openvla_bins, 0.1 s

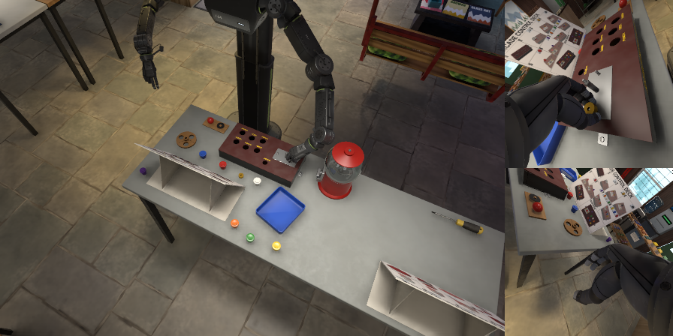R -490 -434 1623, 0 54 84, 21 83 -52, 50, tips 13 8 104, 20 71 106, 5 71 105, -8 34 56, -18 33 50. L 196 -40 1466, -2 54 84, 99 -10 9, 17, tips 15 -25 104, 21 -53 105, 5 -56 105, -8 -34 48, -18 -34 43. Base. Camera 2090, 0 -54 -84

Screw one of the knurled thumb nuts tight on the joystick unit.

128 128 128 128 128 128 159 128 128 128 128 128 128 128 128 128 128 128 128 128 128 128 128 128 128 128 114 107 56 128 130 128 128 128 128 128 128 128 128 128 128 128 128 128 128 128 128
